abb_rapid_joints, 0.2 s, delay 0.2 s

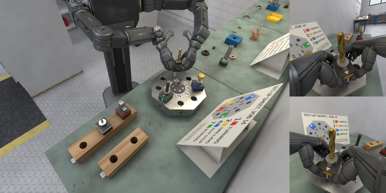R joints 88 -9 -99 93 36 -82 143, 470 225 147, 21 54 -82, 94 -35 1, 50, tips 12 10 104, 16 73 105, 3 73 106, -10 65 102, -23 67 92. L joints 90 78 -101 109 118 -39 3, 480 254 147, -18 -51 -84, -93 36 -1, 50, tips 12 -11 104, 17 -73 105, 3 -73 105, -10 -66 102, -23 -68 92. Torso joints 728. Base. Camera 1067 -194 720, -59 24 -77, 36 93 1
T_ROB_R: MoveAbsJ [87.5,-8.9,-99.3,93.4,36.2,-81.6,143.5], vmax, fine, tool0;
T_ROB_R: g_MoveTo 49.7;
T_ROB_R: Set_thumb [11.7,10.5,104.4];
T_ROB_R: Set_index [16.5,72.6,105.3];
T_ROB_R: Set_middle [2.7,72.9,105.5];
T_ROB_R: Set_ring [-10.2,64.9,101.9];
T_ROB_R: Set_little [-23.2,66.6,91.7];
T_ROB_L: MoveAbsJ [90.1,78.5,-100.6,108.7,117.6,-38.6,3.3], vmax, fine, tool0;
T_ROB_L: g_MoveTo 49.7;
T_ROB_L: Set_thumb [11.8,-10.7,104.5];
T_ROB_L: Set_index [16.8,-72.8,105.4];
T_ROB_L: Set_middle [2.7,-73.2,105.2];
T_ROB_L: Set_ring [-10.5,-65.8,102.1];
T_ROB_L: Set_little [-23.1,-67.5,91.6];
Set_torso [727.7];
Set_base [0.0,0.0,0.0];

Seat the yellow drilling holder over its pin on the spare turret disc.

T_ROB_R: MoveAbsJ [79.7,-8.7,-99.8,91.5,28.7,-81.4,142.2], vmax, fine, tool0;
T_ROB_R: g_MoveTo 34.8;
T_ROB_R: Set_thumb [16.5,49.6,91.4];
T_ROB_R: Set_index [16.7,47.0,101.2];
T_ROB_R: Set_middle [3.5,56.6,102.3];
T_ROB_R: Set_ring [-10.2,64.8,101.9];
T_ROB_R: Set_little [-23.1,66.4,91.7];
T_ROB_L: MoveAbsJ [85.3,77.0,-102.4,106.9,119.0,-33.6,-1.6], vmax, fine, tool0;
T_ROB_L: g_MoveTo 34.9;
T_ROB_L: Set_thumb [16.5,-50.5,90.5];
T_ROB_L: Set_index [16.8,-47.0,101.4];
T_ROB_L: Set_middle [3.3,-58.1,102.2];
T_ROB_L: Set_little [-23.0,-67.4,91.6];
Set_base [0.1,-0.2,0.0];
